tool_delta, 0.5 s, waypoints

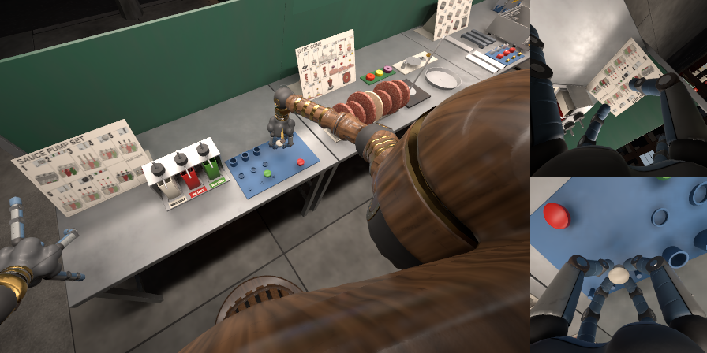R 77 906 745, 0 100 0, -72 0 70, 32, tips 0 -26 179, 26 0 179, 0 26 179, -25 0 180. L -641 691 191, -38 66 65, -86 0 -50, 57, tips 0 39 179, 146 0 158, 0 -38 179, -145 0 158. Base. Camera 1772, 0 86 52, 100 0 0

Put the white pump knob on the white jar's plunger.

R590534426501500500485t500510494i481500490m500483492r519500490 L500501500500500500501t500500500i500500500m500500500r499500500 B500500500
